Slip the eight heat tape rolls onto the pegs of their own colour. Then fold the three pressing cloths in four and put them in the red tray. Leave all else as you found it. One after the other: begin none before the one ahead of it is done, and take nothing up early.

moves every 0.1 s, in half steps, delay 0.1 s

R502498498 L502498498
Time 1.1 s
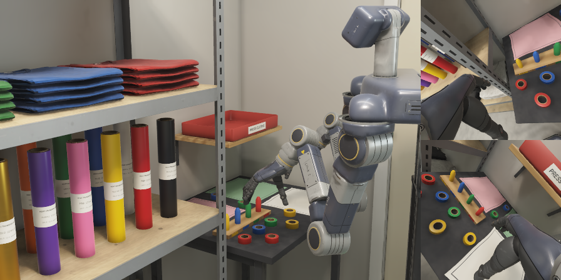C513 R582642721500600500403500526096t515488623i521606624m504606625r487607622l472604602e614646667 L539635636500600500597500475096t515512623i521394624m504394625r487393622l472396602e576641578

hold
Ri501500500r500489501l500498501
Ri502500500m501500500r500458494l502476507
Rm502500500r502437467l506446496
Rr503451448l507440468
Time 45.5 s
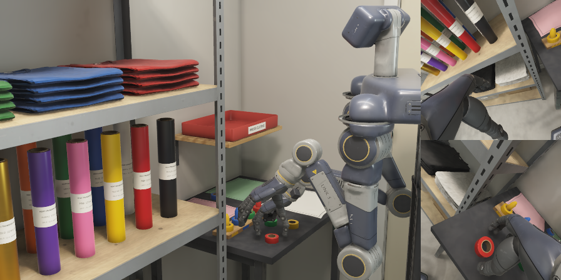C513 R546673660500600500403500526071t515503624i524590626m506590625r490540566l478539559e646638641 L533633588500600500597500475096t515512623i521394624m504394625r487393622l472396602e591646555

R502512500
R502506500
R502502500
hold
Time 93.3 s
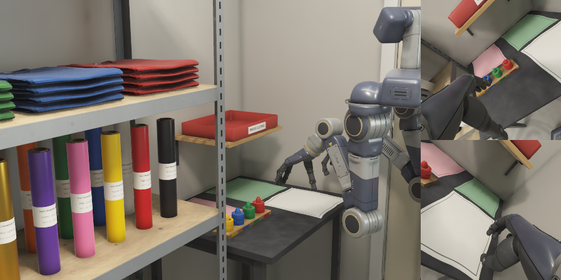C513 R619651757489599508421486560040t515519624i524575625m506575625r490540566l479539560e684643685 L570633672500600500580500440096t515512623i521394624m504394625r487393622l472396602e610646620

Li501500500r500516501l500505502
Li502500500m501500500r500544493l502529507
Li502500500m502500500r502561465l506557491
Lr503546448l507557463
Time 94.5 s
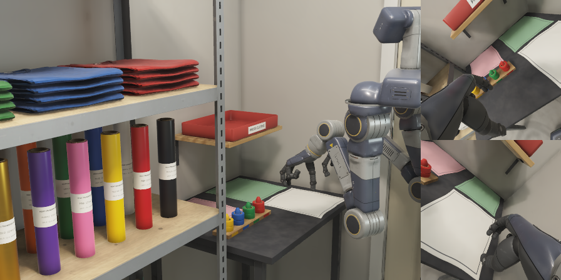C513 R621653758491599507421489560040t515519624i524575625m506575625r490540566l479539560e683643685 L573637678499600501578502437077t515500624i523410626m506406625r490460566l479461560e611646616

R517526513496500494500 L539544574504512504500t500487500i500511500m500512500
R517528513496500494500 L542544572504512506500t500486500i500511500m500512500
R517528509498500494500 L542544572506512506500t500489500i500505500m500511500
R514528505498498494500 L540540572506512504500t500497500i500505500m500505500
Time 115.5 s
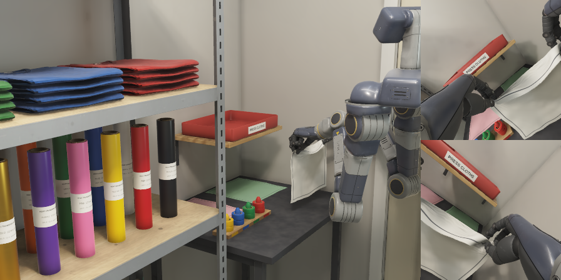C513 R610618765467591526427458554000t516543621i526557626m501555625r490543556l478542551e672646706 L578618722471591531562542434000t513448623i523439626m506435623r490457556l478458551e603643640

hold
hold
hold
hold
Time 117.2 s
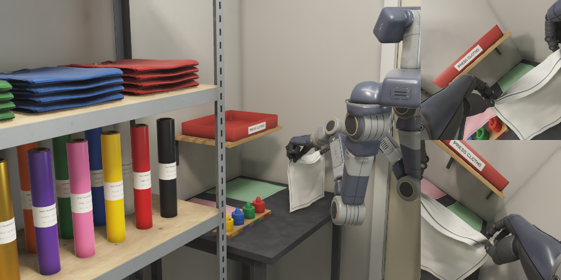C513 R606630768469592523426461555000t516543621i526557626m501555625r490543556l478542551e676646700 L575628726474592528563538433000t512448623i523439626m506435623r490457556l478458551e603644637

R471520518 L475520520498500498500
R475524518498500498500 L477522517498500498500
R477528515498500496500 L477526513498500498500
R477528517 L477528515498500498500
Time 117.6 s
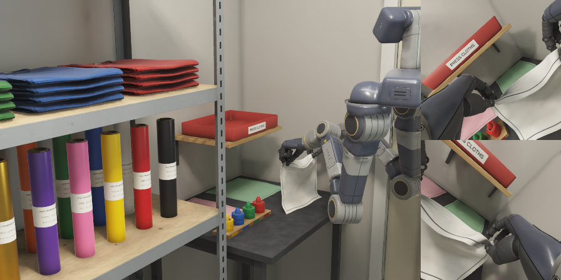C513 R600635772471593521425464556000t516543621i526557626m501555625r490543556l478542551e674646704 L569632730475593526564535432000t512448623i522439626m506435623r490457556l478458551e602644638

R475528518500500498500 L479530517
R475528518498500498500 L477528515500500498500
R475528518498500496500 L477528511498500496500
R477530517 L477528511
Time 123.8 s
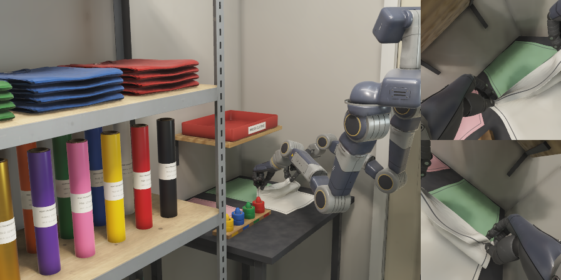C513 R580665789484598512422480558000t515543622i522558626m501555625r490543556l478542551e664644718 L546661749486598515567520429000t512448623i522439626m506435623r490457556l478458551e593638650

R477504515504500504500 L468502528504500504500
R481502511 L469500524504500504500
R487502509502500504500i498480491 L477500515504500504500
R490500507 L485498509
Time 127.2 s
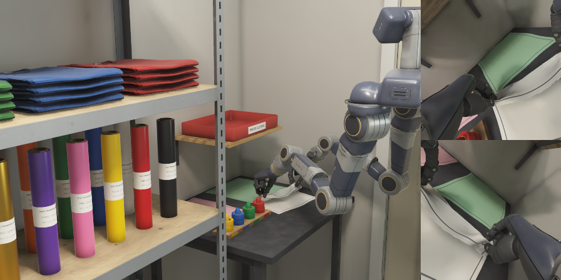C513 R587669780493600506420491559000t517542622i524556626m504554625r490543556l478542551e667645714 L551668742494600507568509428000t512448623i522439626m506435623r490457556l478458551e595640647

R517516485496500494500 L517520483494500494500
R513514487496500494500 L513514485496500494500
R511512489 L507512488496500496500
R509508491498500496500 L503510490
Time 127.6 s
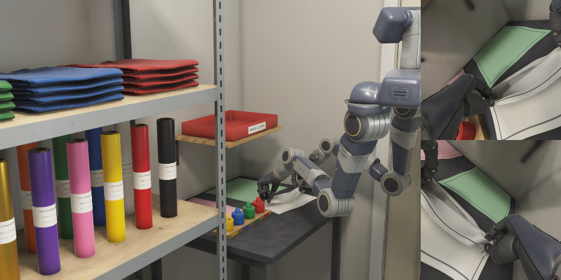C513 R590673777497600502420496560000t517542622i524556626m504554625r490543556l478542551e668646712 L554672739497600503568504427000t512447623i522439626m506435623r490457556l478458551e596641645

R506504496
R502500498
hold
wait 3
R500504498 L500504498
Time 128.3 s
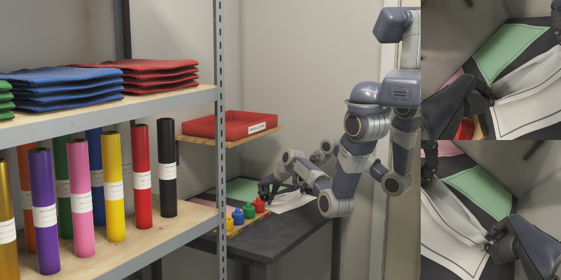C513 R590673777498600502420497560000t517542622i524556626m504554625r490543556l478542551e668646712 L554673739497600503568504427000t512448623i522439626m506435623r490457556l478458551e596641645

R500508498 L500508498
R500510498 L502510496
R502508500 L502510496
R502506500 L502508496
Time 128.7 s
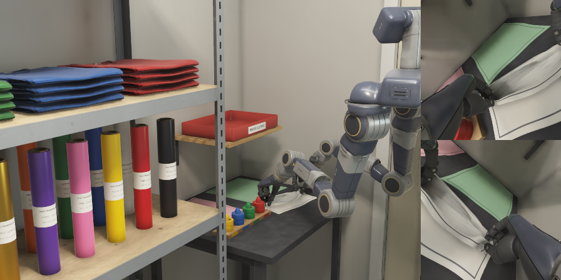C513 R590675777498600502420497560000t517542622i524556626m504554625r490543556l478542551e668646712 L554675739497600503568504427000t512448623i522439626m506435623r490457556l478458551e596641644

hold
hold
hold
R508504494500502500500t502523489i497485494m501489493l500500501 L504506492t506476487i498518493m500507497l500501501
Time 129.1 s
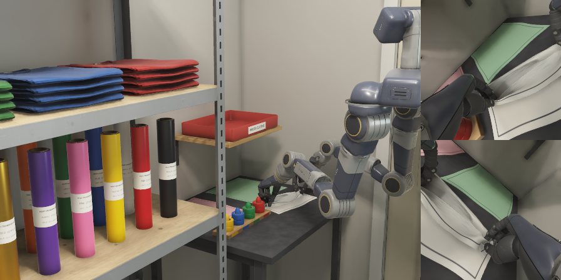C513 R590675777497600502420497560000t517542622i524556626m504554625r490543556l478542551e668646712 L554675739497600503568504427000t512448623i522439626m506435623r490457556l478458551e597641644

R515504487500504500500t500501499i499503499m502506499r500500503l501499503 L509506487t504503500i501500499m500495501r500502504l501502503
R519502483500506500500t498473503i500519501m501524501r500498507l501498507 L513504485t503530503i501480500m500482502r500503508l501502506
R521500481500506500500t498463502i501529500m500527501r500498508l500499505 L517502483t503543503i500478500m500478502r500501505l501502507
R519500481500504500500t498466501i499530499m500526500l500499502 L515498485t502538501i500474499m500483501r500500503
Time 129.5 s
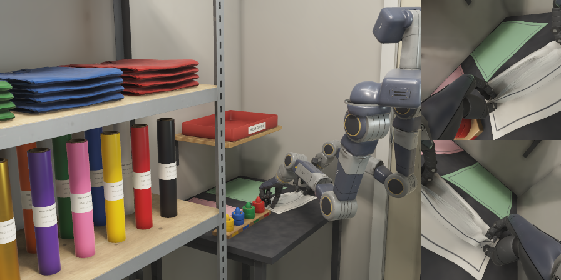C513 R593675774497600502422496562038t516521625i525573627m506574626r490541563l479540557e671646708 L556675736497600503569504427034t516470626i524423626m506419625r490460563l479461557e598642642

R515502485500504500500t499484499i498523497m500520498r500499503l500500502 L515500487t500533497i500485498r500500502
R509502491i499507499m500514498 L509502491t500524495i500495499m500498500l500500501
R504500496t500498500i500498500m500506499 Lt499518496i500501500r500500502
Rm500497501l500500501 Lt499505499i500503501r500500502
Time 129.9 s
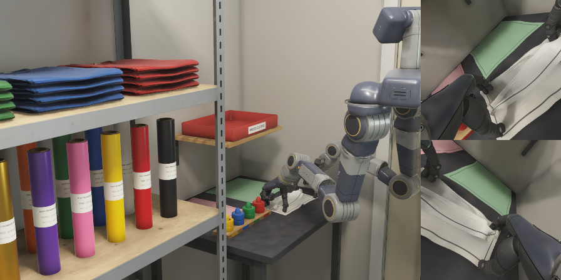C513 R595675772497600502423496564071t515507624i523592625m506595624r490540566l478540559e673646705 L558676734497600503569504427078t516504622i524410625m506412625r490460565l478461559e599643640

Rt500497500m500494501 Lt500487503i500505501m500504500r500500501l501500499
Rt500497500i500498501 Lt500474502i499509500m500509499r500500497l501500497
R502498498 L502496498t501467499i499513499m500513498
R500492500t500497500i500499500 L500488500500498500500t501474498r500500497l501500497
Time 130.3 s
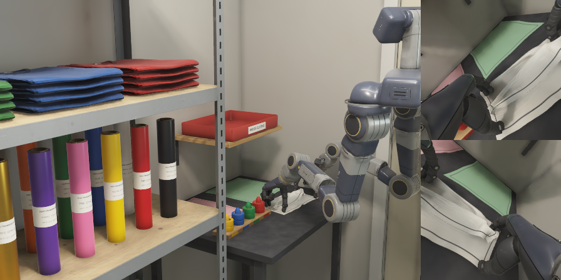C513 R595675772497600502423496564068t515506624i523589626m506589625r490540566l478540559e673646705 L558675734497600503568504427047t515483624i523421625m506421624r490460563l479461557e599643640

R498484500 L500480500500496500500t500507500i501496500m500496501r500500502l500500502
R496476500500500500500t501500500 L504476502500492498500t499521502i501487501m500488502r500500502
R492474502500500498500t500501500 L508478504498490498500t499520501r500500502
R484478507500498498500 L510482505498488498500r500500502l500500502
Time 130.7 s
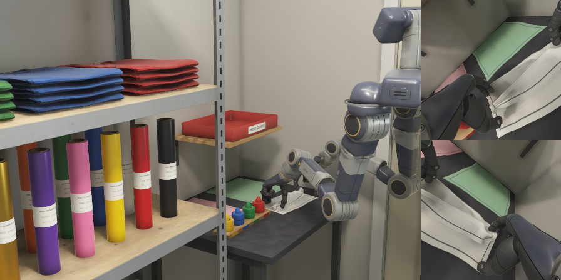C513 R594671773498600502423497564069t515504624i523588625m506589625r490540566l478540559e671646708 L559671735498600502572502431064t515492625i524413626m506413626r490460565l479461559e598642643

R483484509498498498500t500501500 L510488505498488498500l500500501
R486490507498498498500 L508492504498490498500
R492494502 L506496500
L504498498500498500500
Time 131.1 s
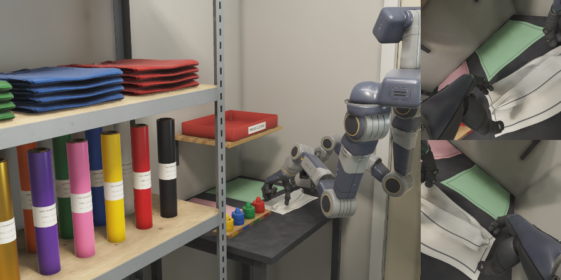C513 R591669775499600501422499563068t515505624i523588625m506589625r490540566l478540559e668646712 L561670736499600500577501436068t515495624i524412626m506412626r490460566l479461560e598641645

hold
hold
hold
Lt502487500i497494500m498488500
Lt503477501
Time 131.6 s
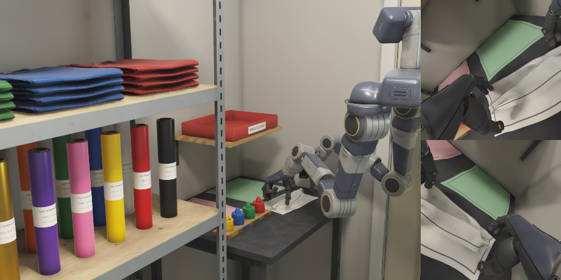C513 R591669775499600501422499563068t515505624i523588625m506589625r490540566l478540559e668646712 L561669736499600500577501436068t515494624i524411626m506412626r490460566l479461560e598641645

Li498494500
Lt502481500i499495499
Lt501486499i500495499
Lt501491500
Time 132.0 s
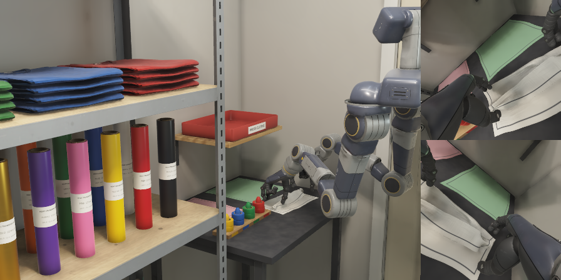C513 R591669775499600501422499563068t515505624i523588625m506589625r490540566l478540559e668646712 L561669736499600500577501436052t518469625i521403625m504400626r490460566l479461560e598641645

Li500498500
Lt500499500
hold
hold
Rt502516500i498492500m498492500
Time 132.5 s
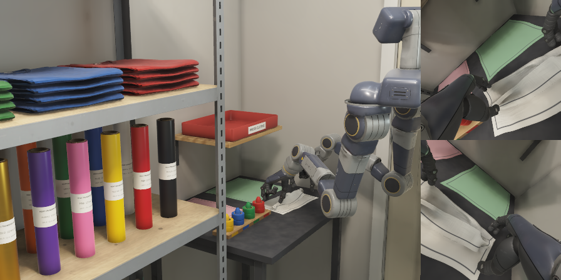C513 R591669775499600501422499563068t515505624i523588625m506589625r490540566l478540559e668646712 L561669736499600500577501436047t519462625i521400625m504400626r490460566l479461560e598641645

Rt502522501
Rt502521501i498494500
Rt502519499
Rt502513499
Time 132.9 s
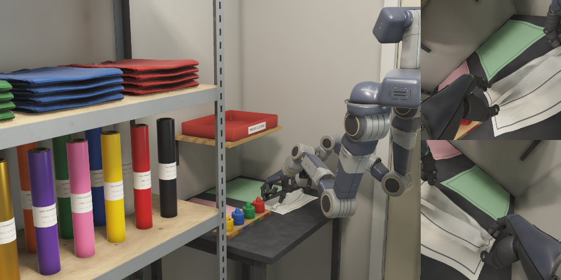C513 R591669775499600501422499563036t518530625i521580625m504581625r490540566l478540559e668646712 L561669736499600500577501436047t518462625i521400625m504400626r490460566l479461560e598641645

hold
Rt500503500
hold
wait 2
R498502498 L498502498500502500500
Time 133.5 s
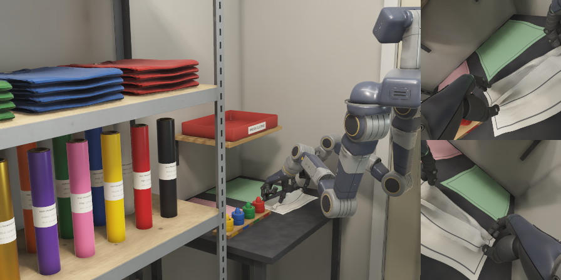C513 R591669775499600501422499563028t518537625i521580625m504581625r490540566l478540559e668646712 L561669736499600500577501436047t518462625i521400625m504400626r490460566l479461560e598641645

R498506498 L496504500500506500500
R496510498 L496506500500508500500
R496514500 L496506502500510500500
R496516500 L496508500502512500500
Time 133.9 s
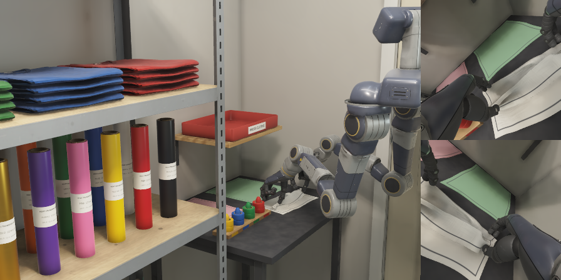C513 R590672775499600501422499563028t518537625i521580625m504581625r490540566l478540559e668646712 L560671737499600500573501432047t518462625i521400625m504400626r490460566l479461560e598641645

R498514498 L496510500502510500500
R500514496 L496516500500508500500
R502514496 L496518498
R502512498 L498518498500502500500
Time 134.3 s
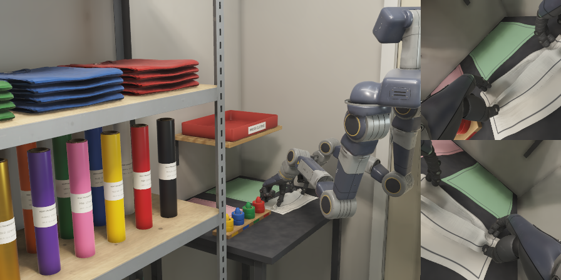C513 R590675775499600501422499563028t518537625i521580625m504581625r490540566l478540559e669646711 L559674737499600501569501428047t518462625i521400625m504402625r490460566l479461560e598641644

R500506498 L500518496
hold
L500504498
hold
hold
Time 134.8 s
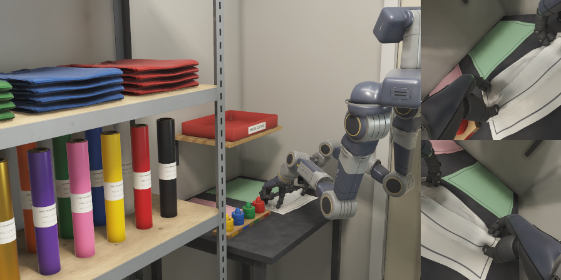C513 R590675775499600501422499563028t518537625i521580625m504581625r490540566l478540559e669646711 L559676737499600501569501427047t518462625i521399625m504401626r490460566l479461560e598642643

hold
Lt499512500
Lt499516500
Lt497529502
L502504498t496532501
Lt496527499
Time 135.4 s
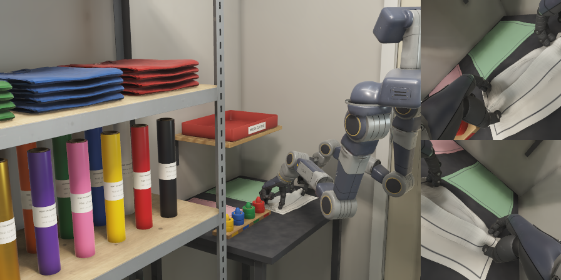C513 R590675775499600501422499563028t518537625i521580625m504581625r490540566l478540559e669646711 L558675737499600501569501427069t516484626i521400625m504400626r490460566l479461560e598641644

Lt498518498
hold
hold
hold
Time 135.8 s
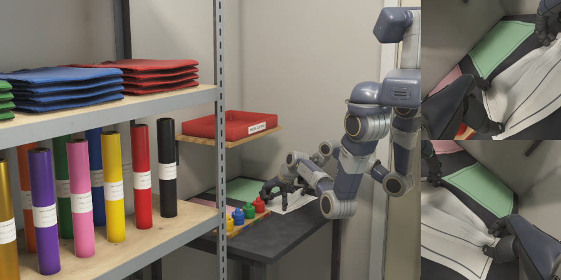C513 R590675775499600501422499563028t518537625i521580625m504581625r490540566l478540559e669646711 L559676737500600501569501427083t514499625i521400625m504400625r490460566l479461560e598641644

Rt499486500
Rt499481500
Rt496464501
R502502498t496473501
Rt496479500
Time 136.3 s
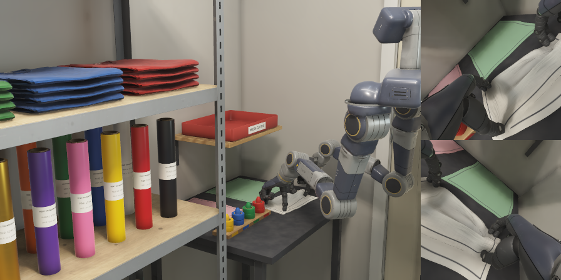C513 R590675775499600501422498563051t516515626i521580625m504581625r490540566l478540559e669646711 L558676737500600501569501427084t514499625i521400625m504400625r490460566l479461560e598641644

Rt497483498
Rt498486498
hold
Rm500499500
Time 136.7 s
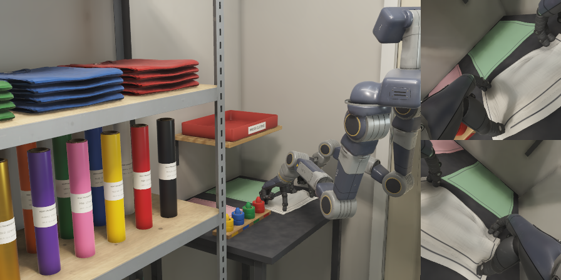C513 R590676775499600501422499563071t513494624i521580625m504581625r490540566l478540559e669646711 L558676737499600501569501427084t514499625i521400625m504400625r490460566l479461560e598641643

hold
hold
hold
R502486498 L502488496
R502472498 L502474496
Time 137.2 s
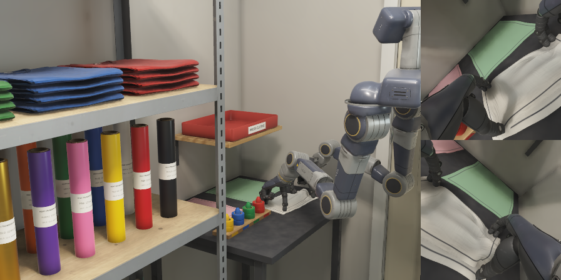C513 R590675774499600501422499563073t513492624i521580625m504580625r490540566l478540559e669646711 L559675737500600500569500427086t514501624i521400625m504400625r490460566l479461560e598641644

R500464500 L500464496
R500466500 L502466496
R500478500 L502478498
hold
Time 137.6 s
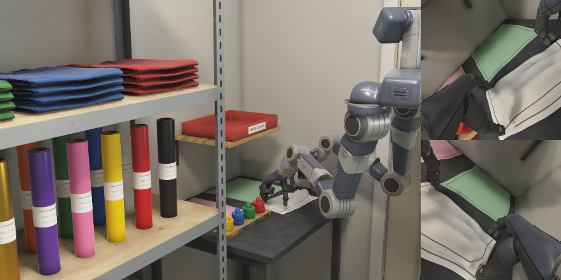C513 R590669775499600501422499563073t513492624i521580625m504580625r490540566l478540559e667646713 L559669737499600500569501427087t514502624i521400625m504400626r490460566l479461560e597641645

hold
hold
R500492494500492498500t502511500i503510500m502510500 L502492496t501495500i503508500m502508500
R497484490500484498500 L504482492502500502500i503512500m502511500
R493476486500478500500 L505472490t501495500i502505500
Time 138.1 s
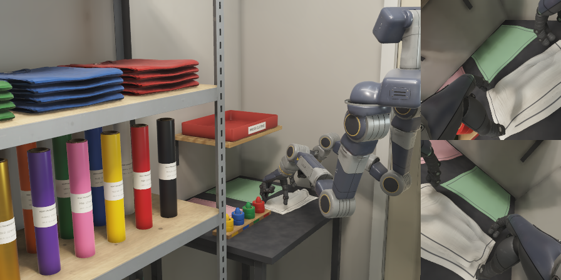C513 R590668774500600501420500560072t514498624i522586625m505586625r490540566l478540559e667645714 L559668736499600501569501427079t515499624i523406626m505405626r490460566l479461560e597641644

R491470483500472500500 L505468488502500502500t500497500i501504500
R491468481500468500500t500501500 L505466488502500502500t500492500i500503500m500502499r500500499l500500499
R491472481500468500500 L503466488502500502500t500499500i500502500m500501500r499500500l501500500
R491482483500470500500 L505464490502500502500r500500501
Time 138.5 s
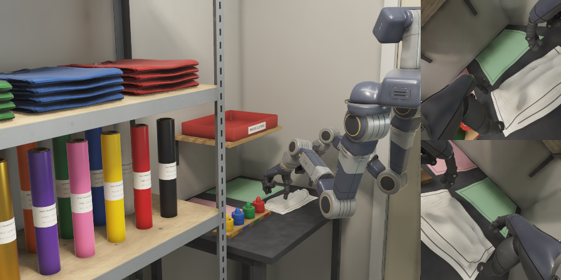C513 R588662771500600501409500541072t515503624i524590625m506590625r490540566l478540559e664645717 L560661734498600502569503427065t515492624i524412625m506412625r490460566l478461559e597641644

R491490485498470500500 L505462490502500502500r500500501
R491494485498470500500 L505464486502500504500
R489496485500470500500 L505466482
R489498483500468500500 L503470476502500502500
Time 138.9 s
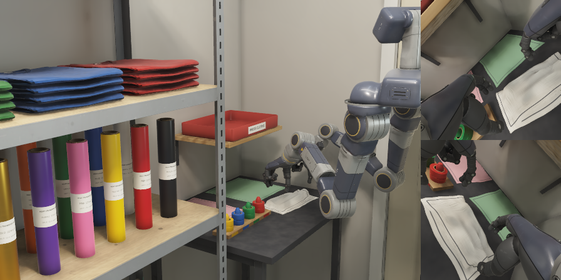C513 R585660768500600500402500520071t515503624i524590625m506590625r490540566l478540559e662644721 L561653732496600504569506428068t515495624i524412625m506412625r490460567l479461560e597641644

R489498483500468500500 L500474470504500502500
R489498483500470500500 L500480468504500504500
R489498483500470500500 L502484466502500504500
R491498485500470500500 L502488466502500504500
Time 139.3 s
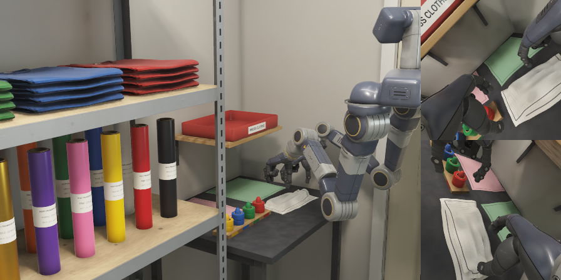C513 R583659765500600500400500496071t515503624i524590625m506590625r490540566l478540559e660642725 L560648726494600507569509428068t515495624i524412625m506412625r490460567l479461560e599643640

R493496484500470500500 L502490466504500504500
R493496482500470500500 L502488464
R489496483500470500500 L502488462502500502500
R491498483500470500500 L500490460502500504500
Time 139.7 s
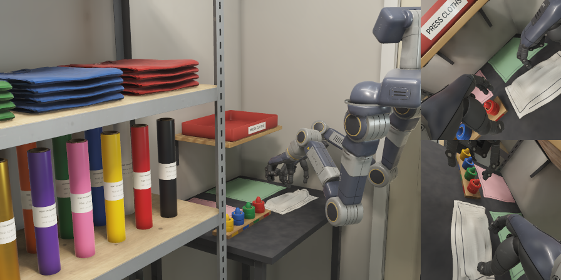C513 R581659761500600500404500473071t515503624i524590625m506590625r490540566l478540559e658641728 L561646719491599509568513428068t515495624i524412625m506412625r490460567l479461560e601645634

R491498485500470500500 L499492458504500504500
R493500484500468500500e491488525 L501490458504500504500
R493504484500468500500 L504488460
R493508486500470500500 L502490464502500504500
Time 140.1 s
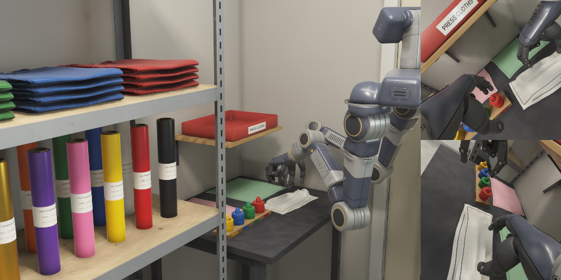C513 R579659758500600501413500451071t515503624i524590625m506590625r490540566l478540559e655638733 L560644710489599512568517428068t515495624i524412625m506412625r490460567l479461560e605646627

R491510487498470500500 L500492466502500504500
R493510488500474500500 L498490466502500502500
R493508488500478502500 L500490470504500502500
R493504490500482502500 L503494476
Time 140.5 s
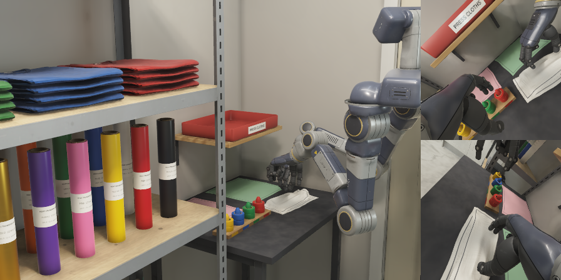C513 R577662756500600500425500434071t515503624i524590625m506590625r490540566l478540559e653636736 L560642703487598514567519429068t515495624i524412625m506412625r490460567l479461560e608646621

R496502494500486500500 L503496482
L501498490500500502500
R500500498500498500500
R502498498
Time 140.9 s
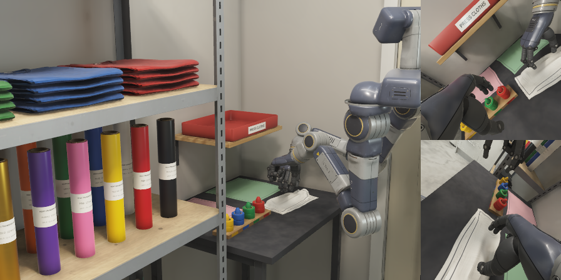C513 R576662755500600500431500428071t515503624i524590625m506590625r490540566l478540559e651635737 L560641700486598515567521429068t515495624i524412625m506412625r490460567l479461560e610646619

R502498498
R502498500t500506500i500495500m500496500
R504500504500508500500t500512500i500488500m500488500
R508500507500516500500t501510500i500495500m500496500r500500499l501500500
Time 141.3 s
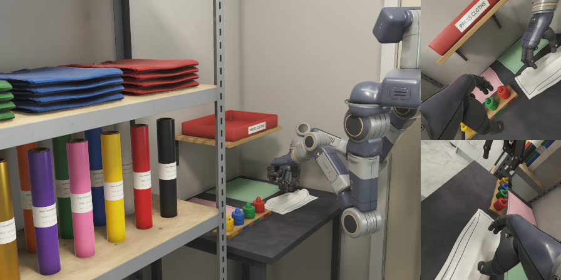C513 R576662755500600500429500429060t515509624i524584625m506585625r490540566l478540559e652635737 L560641700486598515567521429068t515495624i524412625m506412625r490460567l479461560e610646619

R511500511500524500500t500502500i500498500m500498500r500500501
R511502515500530500500t500502500i500498500m500498500r500500501
R511502515500532500500t501515498i499490499m500490498r500501498l500500499
R513502517500532500500t500502500i500497500m500497500r500501500l500499500
